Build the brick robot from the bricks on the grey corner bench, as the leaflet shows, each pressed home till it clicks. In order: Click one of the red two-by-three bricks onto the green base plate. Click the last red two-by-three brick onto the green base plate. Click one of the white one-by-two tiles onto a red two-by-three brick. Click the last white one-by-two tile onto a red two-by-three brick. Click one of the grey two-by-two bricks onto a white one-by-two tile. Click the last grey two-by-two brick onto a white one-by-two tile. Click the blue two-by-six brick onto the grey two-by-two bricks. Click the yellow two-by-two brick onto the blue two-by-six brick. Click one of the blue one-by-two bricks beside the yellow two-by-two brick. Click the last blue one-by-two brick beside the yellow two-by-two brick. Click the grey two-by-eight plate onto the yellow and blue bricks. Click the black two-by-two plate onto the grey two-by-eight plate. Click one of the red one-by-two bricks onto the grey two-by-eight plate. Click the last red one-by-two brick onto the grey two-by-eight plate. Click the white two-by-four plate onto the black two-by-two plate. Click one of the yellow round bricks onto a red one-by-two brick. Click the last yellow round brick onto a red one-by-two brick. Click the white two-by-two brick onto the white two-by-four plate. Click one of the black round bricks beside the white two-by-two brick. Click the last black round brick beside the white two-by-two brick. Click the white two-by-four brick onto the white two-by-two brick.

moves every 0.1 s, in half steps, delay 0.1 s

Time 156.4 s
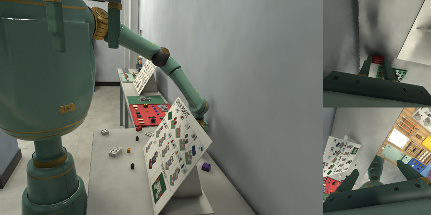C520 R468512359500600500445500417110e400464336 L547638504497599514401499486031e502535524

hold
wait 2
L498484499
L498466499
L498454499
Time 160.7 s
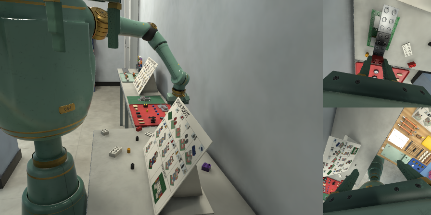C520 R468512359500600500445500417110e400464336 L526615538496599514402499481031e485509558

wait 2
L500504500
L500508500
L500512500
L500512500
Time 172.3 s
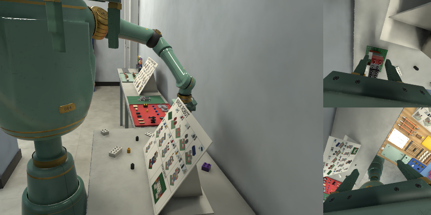C520 R468512359500600500445500417110e400464336 L532614510499600501402499482048e491516551

L451482523500478500500
L434506532500470500500
L425522536500464500500
L421532535499460502500
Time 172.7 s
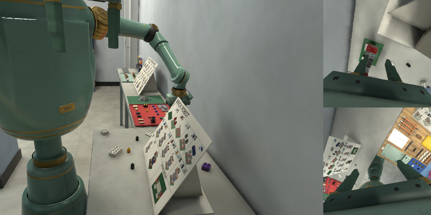C520 R468512359500600500445500417110e400464336 L522611515499600501406500465048e485509558

L422534531499460502500
L424536531500460500500
L425536534500460500500
L430542533500462500500
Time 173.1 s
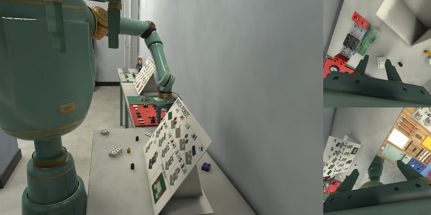C520 R468512359500600500445500417110e400464336 L508617521499600501418500442048e483507560

L438546532500468500500
L456544520500476500500
L476538510500484500500
L489522503500492500500
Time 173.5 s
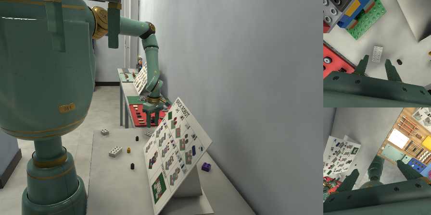C520 R468512359500600500445500417110e400464336 L495628527499600501435500424048e483510560

hold
hold
L500500500
hold
hold
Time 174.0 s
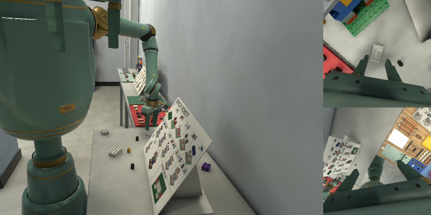C520 R468512359500600500445500417110e400464336 L494629528499600501437500422048e483511559

hold
L501516502
L503532503
L503542503
L502542501
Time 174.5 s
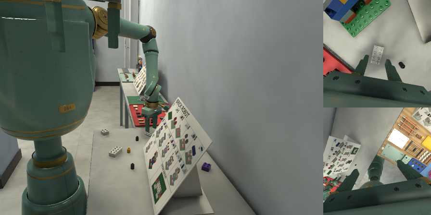C520 R468512359500600500445500417110e400464336 L494633528499600501437500422048e484513558

L500530500
L500516500
L499506502
hold
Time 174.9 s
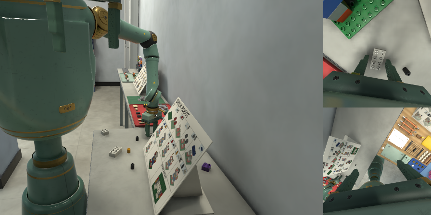C520 R468512359500600500445500417110e400464336 L495639528499600501437500422048e485519556

hold
L500498500500500500460
L500498500500500500460
L500500500500500500460
